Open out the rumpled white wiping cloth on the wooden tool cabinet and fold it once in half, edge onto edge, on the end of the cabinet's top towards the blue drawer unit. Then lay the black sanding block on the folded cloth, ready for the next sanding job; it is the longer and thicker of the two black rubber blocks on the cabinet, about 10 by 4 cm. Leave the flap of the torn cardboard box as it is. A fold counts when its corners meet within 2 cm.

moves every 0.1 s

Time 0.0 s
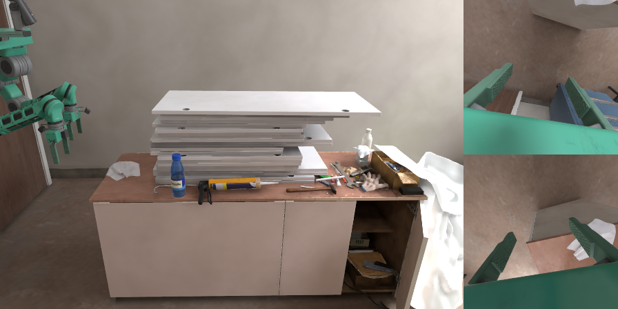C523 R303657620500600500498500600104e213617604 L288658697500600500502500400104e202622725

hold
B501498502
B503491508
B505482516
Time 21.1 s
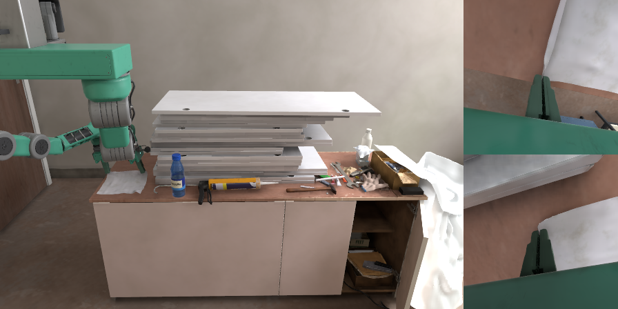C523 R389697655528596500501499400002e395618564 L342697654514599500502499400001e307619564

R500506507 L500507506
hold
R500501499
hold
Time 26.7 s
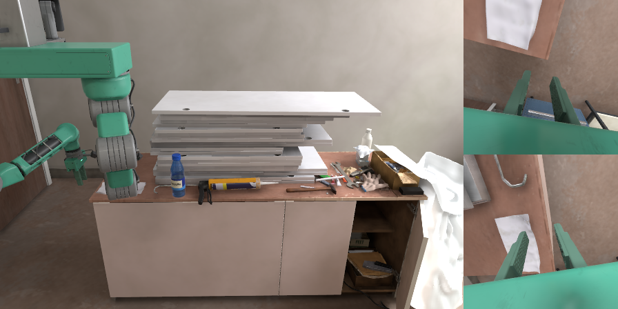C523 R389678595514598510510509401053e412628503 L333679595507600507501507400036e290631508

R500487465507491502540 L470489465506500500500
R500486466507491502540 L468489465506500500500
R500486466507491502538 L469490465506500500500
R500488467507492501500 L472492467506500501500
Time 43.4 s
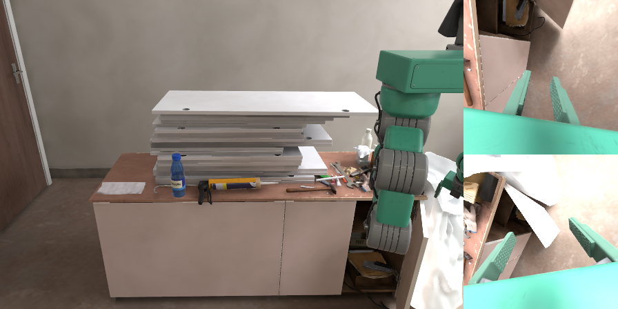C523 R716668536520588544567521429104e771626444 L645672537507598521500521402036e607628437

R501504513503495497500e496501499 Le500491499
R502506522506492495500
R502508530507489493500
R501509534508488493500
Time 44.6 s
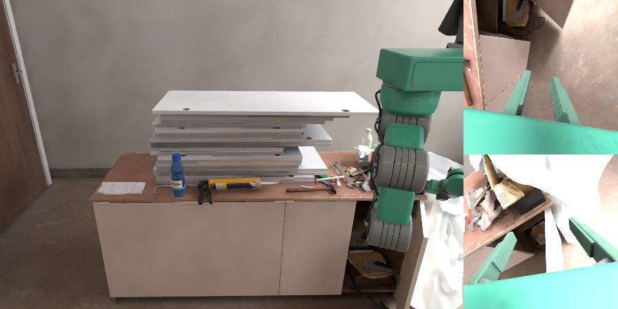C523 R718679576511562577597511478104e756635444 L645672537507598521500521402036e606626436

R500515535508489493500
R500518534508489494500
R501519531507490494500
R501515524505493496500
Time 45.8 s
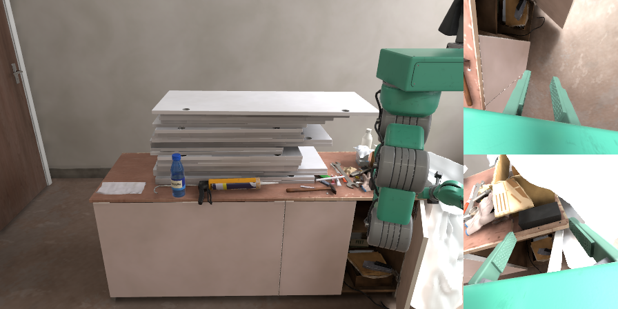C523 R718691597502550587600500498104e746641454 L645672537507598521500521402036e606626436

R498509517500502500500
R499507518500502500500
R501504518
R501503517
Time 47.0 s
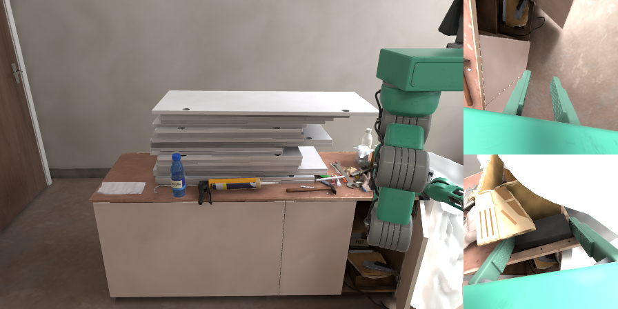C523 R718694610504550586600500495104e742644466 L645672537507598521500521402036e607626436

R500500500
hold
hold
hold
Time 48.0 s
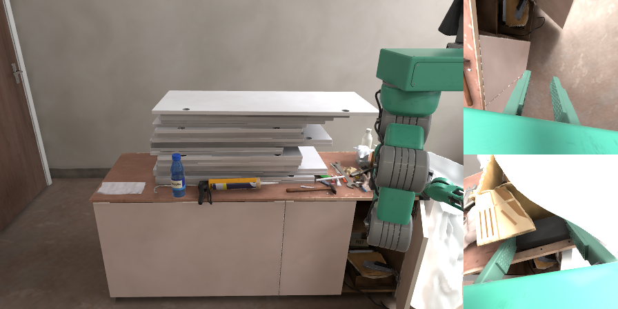C523 R718694610504550586600500495091e742644466 L645672537507598521500521402036e607626436

R500497498
R500494493
R499492487
R500494474
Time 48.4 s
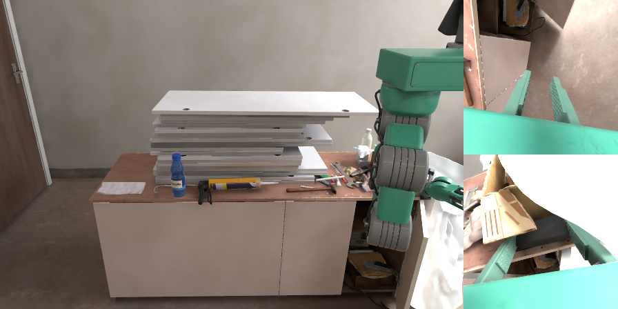C523 R718692608504550586600500495091e743643464 L645672537507598521500521402036e607626437

R498492468
R495490466
R491487467501499500500
R484483468501498500500
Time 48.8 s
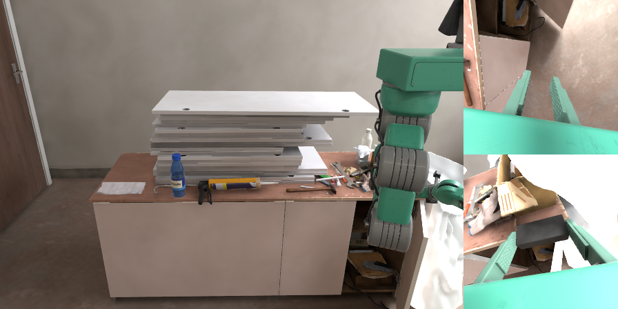C523 R716688593504550586600500496091e749640452 L645672537507598521500521402036e607626437

R477480471500497500500
R472477475500497500500
R472477478500497500500
R478482483500497500500
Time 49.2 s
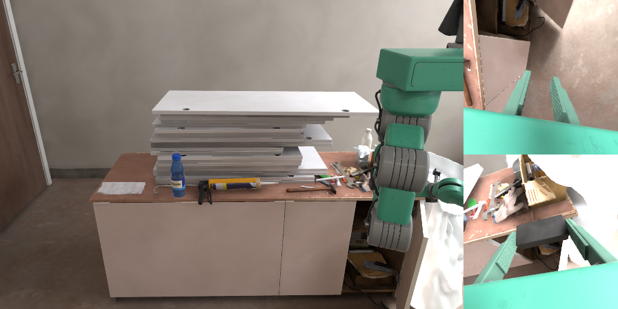C523 R705679581501550587600500499091e757637448 L645672537507598521500521402036e607626437

R485488489
R492494495
hold
hold
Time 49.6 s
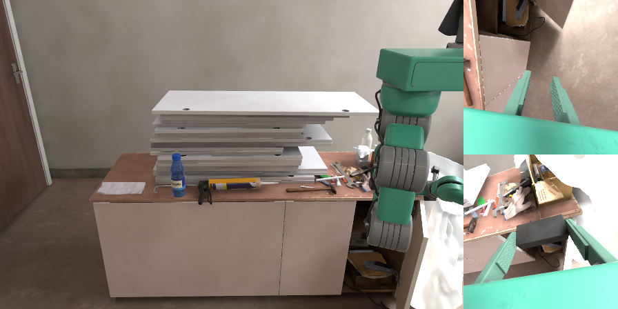C523 R701676578499550587600500501091e759636449 L645672537507598521500521402036e607626437

hold
hold
B500502500
B500505500
R499500500 B500509500
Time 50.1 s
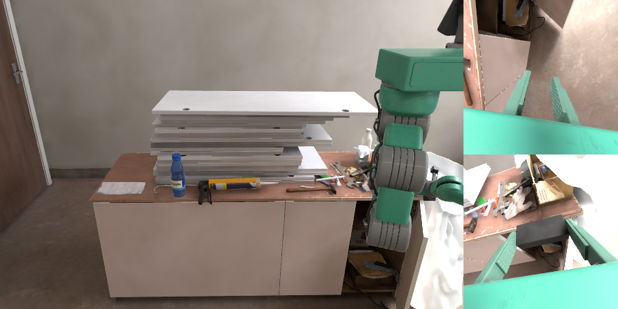C523 R700676578499550586600500501091e758636449 L644672537507598521500521402036e606626436

B500514500
B500518500
B499521500
B499524500
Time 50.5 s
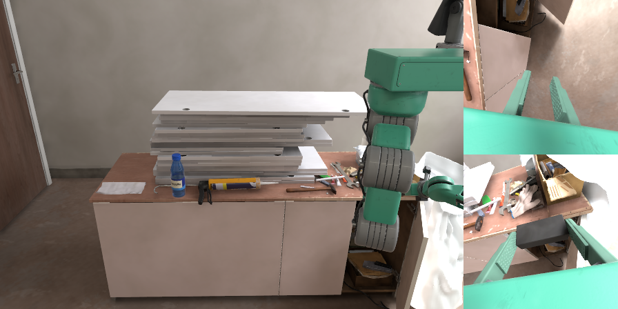C523 R691676578499550587600500501091e751636448 L635672537507598521500521402036e598626436

B500527500
B500531500
B499535500
B499538500
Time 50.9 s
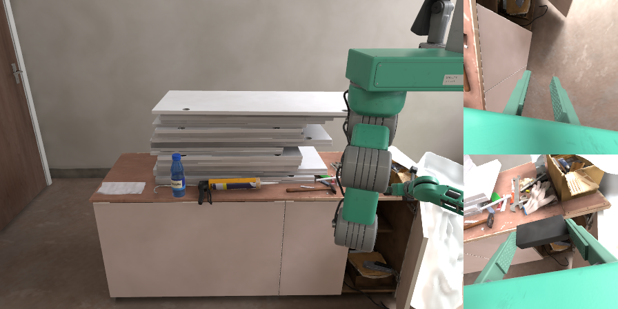C523 R677676577499550587600500501091e737636448 L621672536507598521500521402036e584626436

B500541500
B500544500
B499547500
B499550500
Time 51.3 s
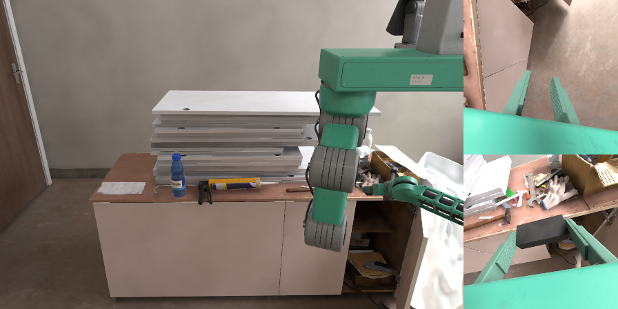C523 R657676577499550587600500501091e718636448 L601672536507598521500521402036e565626436

B499554500
B499556500
B499558500
B499560500
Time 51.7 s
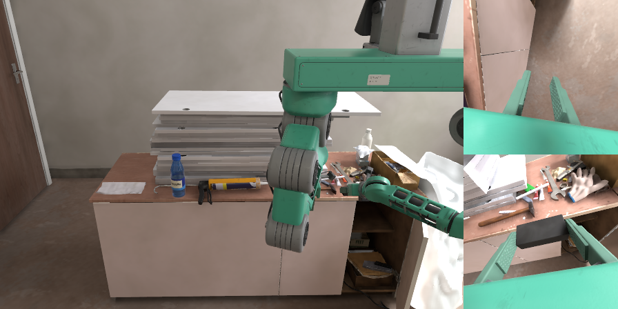C523 R632676577499550586600500501091e693636448 L576672536507598521500521402036e540626435

B499563500
B499565500
B499566500
B499568500
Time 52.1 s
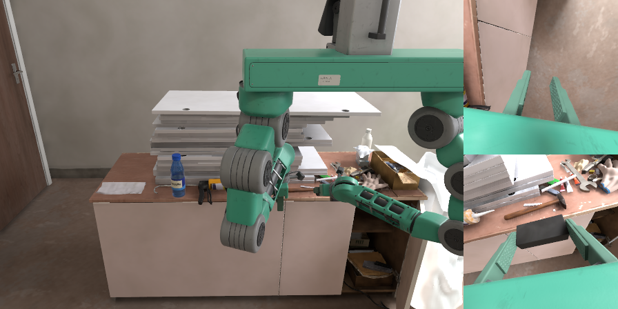C523 R602676576499550586600500501091e664636447 L547672535507598521500521402036e512626435

B499569500
B499571500
B499573500
B499574500
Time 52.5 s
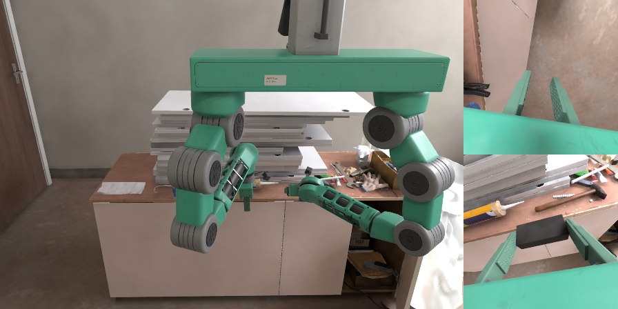C523 R571676576499550586600500501091e633636447 L515672535507598521500521402036e480626435

B499574500
B499573499
B499574499
B499575500
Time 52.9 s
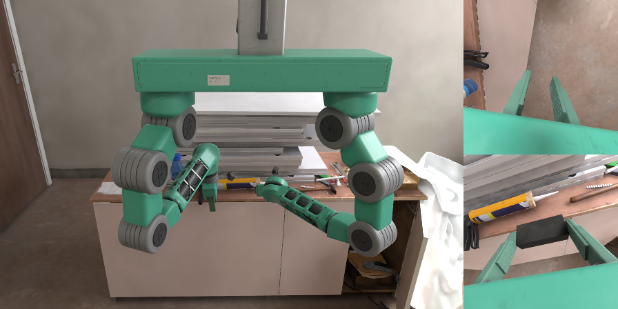C523 R538676575499550586600500501091e600636446 L483672534507598521500521402036e448626434

B499576500
B499575500
B499574500
B499574500
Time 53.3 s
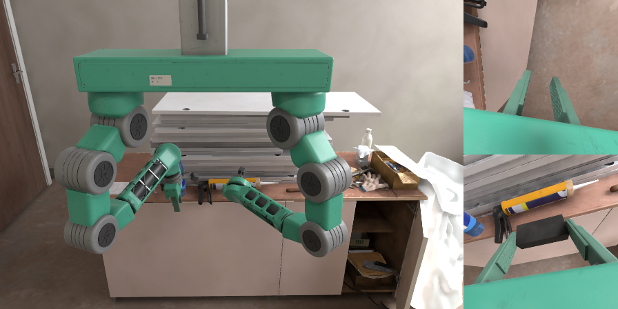C523 R505676575499550586600500501091e567636446 L449672534507598521500521402036e414626434

B499573500
B499571500
B499570500
B499569500
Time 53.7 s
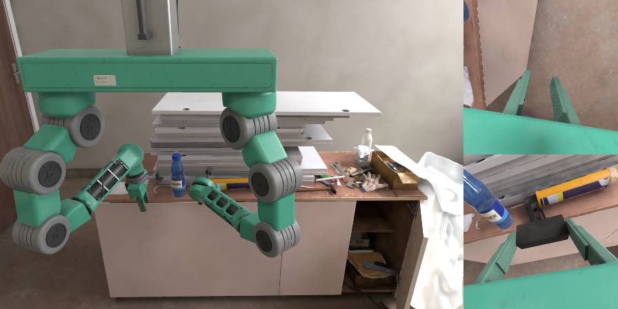C523 R473676575499550586600500501091e535636445 L418672534507598521500521402036e382626434

B499568500
B499566500
B499564500
B499561500
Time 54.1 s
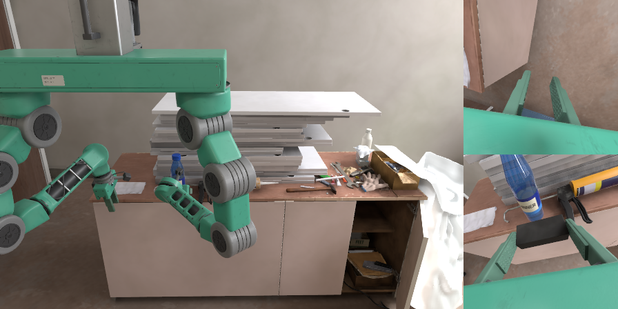C523 R444676574499550586600500501091e506636445 L388672533507598521500521402036e353626433

B499560500
B499557500
B499554500
B499551500
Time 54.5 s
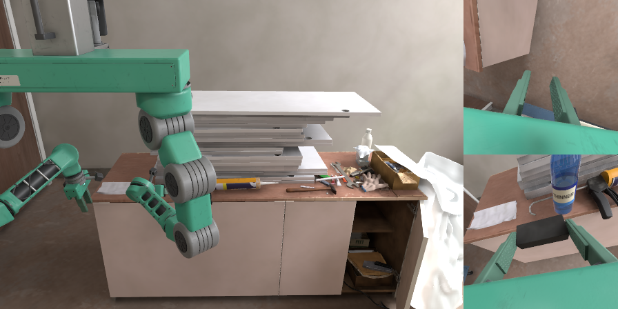C523 R419676574499550586600500501091e480636445 L363672533507598521500521402036e328626433

B499549500
B499546500
B499542500
B500540500
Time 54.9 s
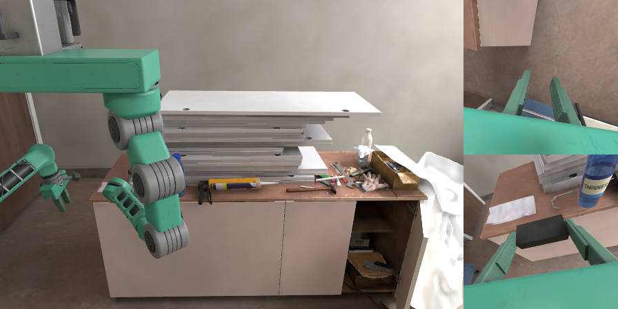C523 R399676573499550586600500501091e460636444 L343672532507598521500521402036e307626432

B500537500
B499533500
B499529500
B500525500
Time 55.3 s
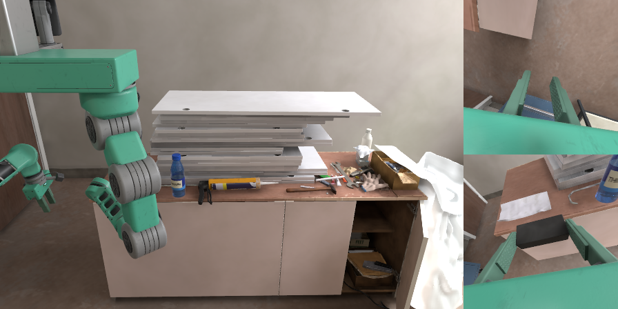C523 R385676573499550586600500501091e445636444 L329672532507598521500521402036e292626432

R502500500501499500500 B500522500
B500518500
R500499500500500500500 B500515500
B500511500
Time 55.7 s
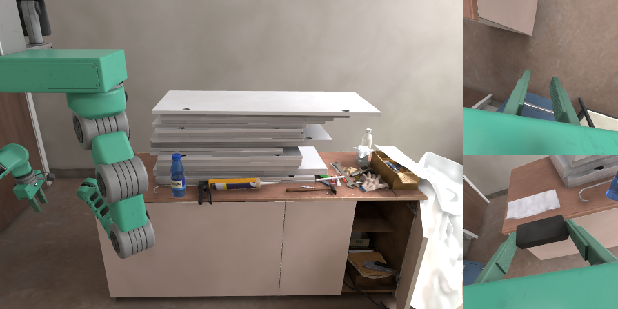C523 R377676573499550587600500501091e437636444 L322672532507598521500521402036e284626432

B500507500
B500503500
R502500500
hold
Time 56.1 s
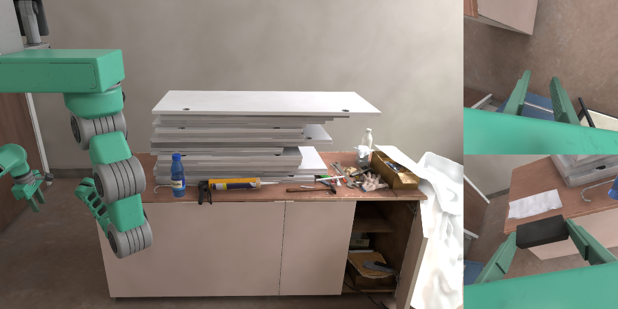C523 R376676573499550587600500501091e435636444 L321672532507598521500521402036e282626432

hold
hold
R498501507
R496502517
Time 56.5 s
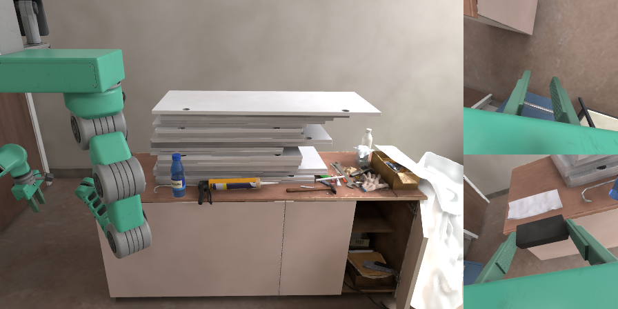C523 R376676575499550587600500501091e434637444 L321672532507598521500521402036e282626432

R493503529
R491504539500501500500
R490505544
R490505545500501500500
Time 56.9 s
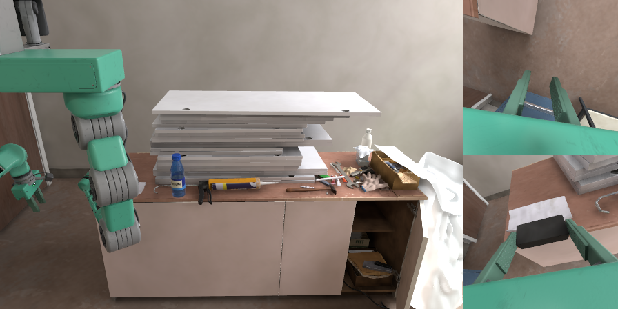C523 R372679593500550587600500500091e424641456 L320672532507598521500521402036e282626432

R490505545
R491506544
R493509539500501500500
R495512533
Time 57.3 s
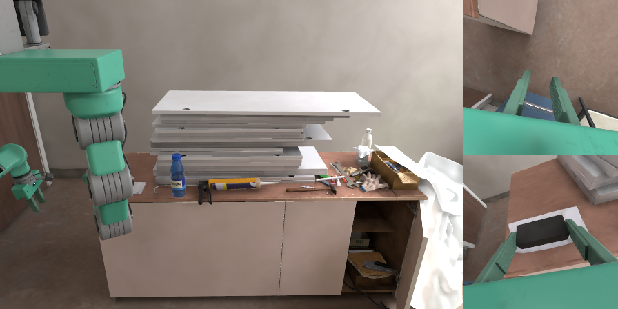C523 R368682611501550587600500499091e414643472 L321672532507598521500521402036e282626432

R498515527
R500516521
R500513515
R500509509
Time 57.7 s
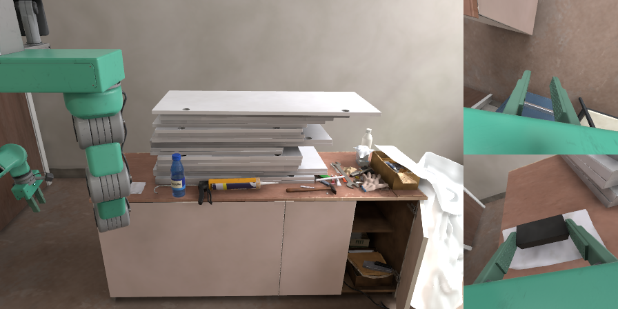C523 R368688620501550587600500499091e409643481 L321672532507598521500521402036e282626432

R500504504
hold
hold
R500504499
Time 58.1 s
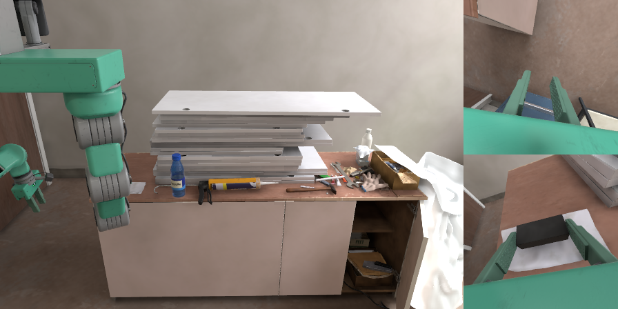C523 R368689621501550587600500499091e409643482 L321672532507598521500521402036e282626432

R500507500
R501509500
R501509500
R500507500500500501500
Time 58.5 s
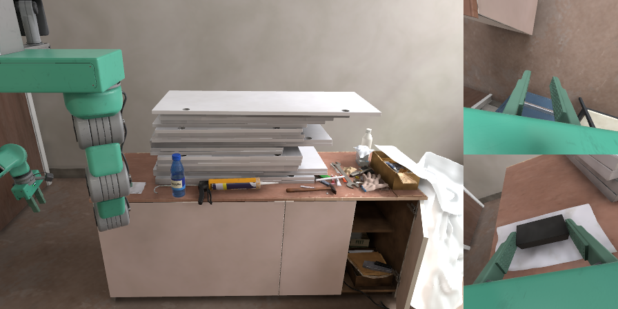C523 R368693620501550587600500499091e409643482 L321672532507598521500521402036e282626432

R500504500500500501513
hold
hold
hold
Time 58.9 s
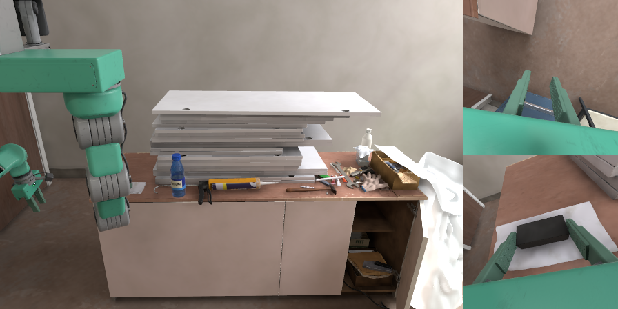C523 R368694620501550586600501499095e409643482 L321672532507598521500521402036e282626432

hold
hold
hold
hold
R500498497
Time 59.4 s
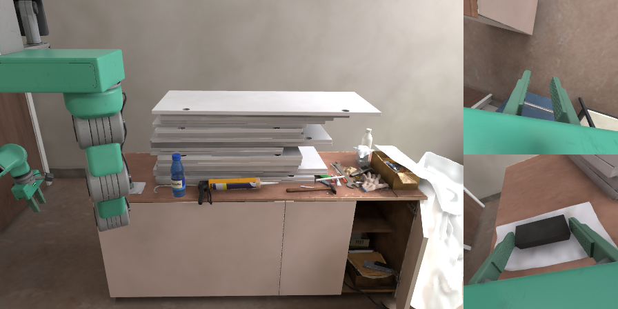C523 R368693620501550587600501499104e409643482 L321672532507598521500521402036e282626432

R500495493
R500492488
R500489483
R500485479
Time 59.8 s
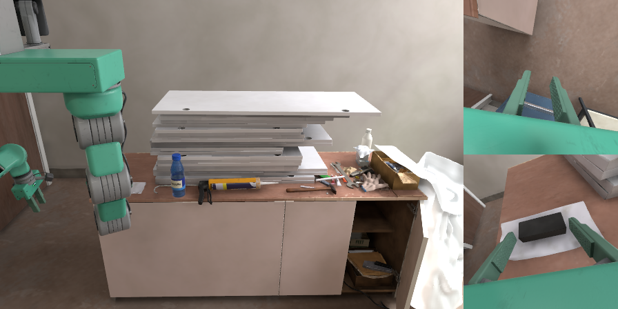C523 R368689614501550586600501499104e411644477 L321672532507598521500521402036e282626432

R500482475
R499477470
R499475466
R500473465
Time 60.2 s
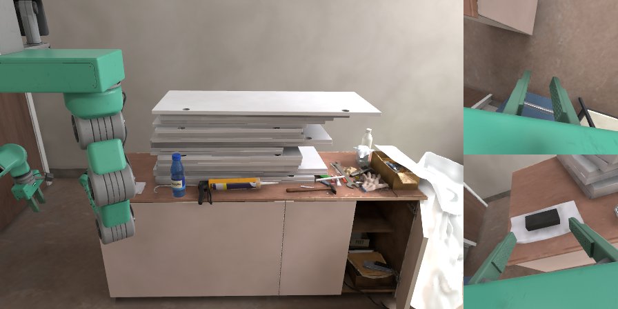C523 R368679600500550586600500499104e417643467 L321672532507598521500521402036e282626432

R500475467
R500480475
R500487484
R500494493
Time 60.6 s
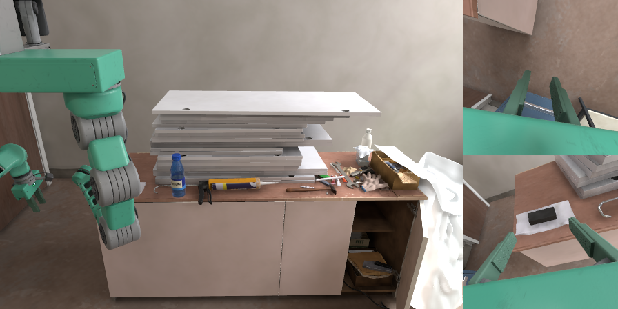C523 R368671590501550586600501499104e422641459 L321672532507598521500521402036e282626432

hold
hold
hold
hold
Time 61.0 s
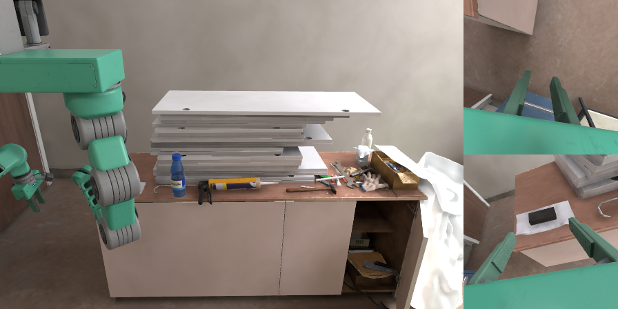C523 R368671590501550587600501499104e423641458 L321672532507598521500521402036e282626432

hold
hold
hold
hold
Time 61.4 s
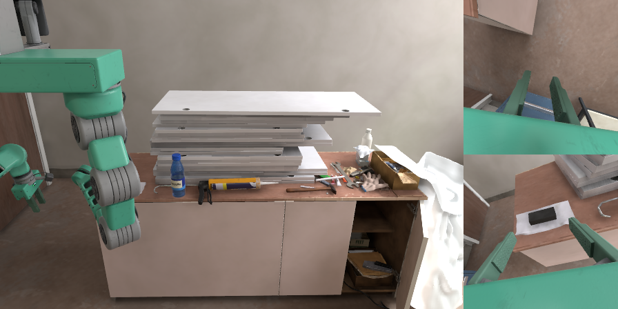C523 R368671590501550587600500499104e423641458 L321672532507598521500521402036e282626432

done
